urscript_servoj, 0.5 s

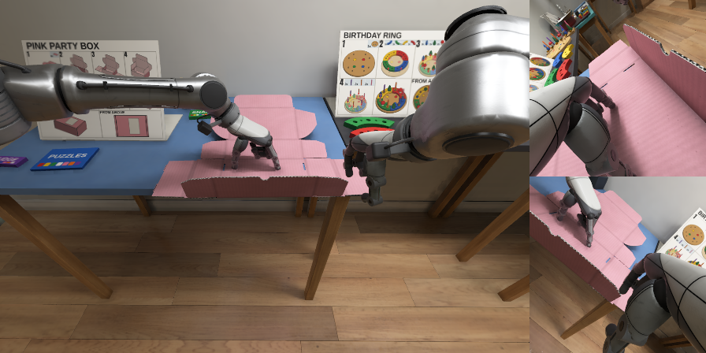R joints 93 80 -66 135 -101 78 -107, 452 -179 903, 0 0 -100, 99 14 0, 33, tips 14 17 124, 16 85 125, 7 47 81, -11 43 71. L joints 93 50 -84 102 116 -46 -26, 623 22 815, 0 0 -100, -4 100 0, 72, tips 9 9 133, 16 -111 135, 7 -47 81, -11 -43 72. Torso joints 500. Base. Head 0 41. Camera 137 -1 1206, 75 0 -66, 0 -100 0
servoj([1.6204, 1.3878, -1.1474, 2.3619, -1.7594, 1.3641, -1.8742]) # right
rq_move(175) # right
set_thumb([0.014, 0.017, 0.124]) # right
set_index([0.016, 0.085, 0.125]) # right
set_middle([0.007, 0.047, 0.081]) # right
set_ring([-0.011, 0.043, 0.071]) # right
servoj([1.6236, 0.8792, -1.4665, 1.7809, 2.0176, -0.8049, -0.4521]) # left
rq_move(79) # left
set_thumb([0.009, 0.009, 0.133]) # left
set_index([0.016, -0.111, 0.135]) # left
set_middle([0.007, -0.047, 0.081]) # left
set_ring([-0.011, -0.043, 0.072]) # left
set_torso([0.500])
set_base([0.000, 0.000, 0.0000])
set_head([-0.0012, 0.7205])

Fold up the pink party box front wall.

servoj([1.6091, 1.3581, -1.1602, 2.3656, -1.7845, 1.3741, -1.8505]) # right
rq_move(193) # right
set_thumb([0.015, 0.022, 0.122]) # right
set_index([0.017, 0.079, 0.124]) # right
set_middle([0.007, 0.047, 0.080]) # right
servoj([1.6170, 0.8747, -1.4754, 1.7787, 2.0133, -0.8056, -0.4522]) # left
rq_move(116) # left
set_thumb([0.010, 0.006, 0.133]) # left
set_index([0.017, -0.098, 0.138]) # left
set_base([0.000, 0.000, 0.0003])
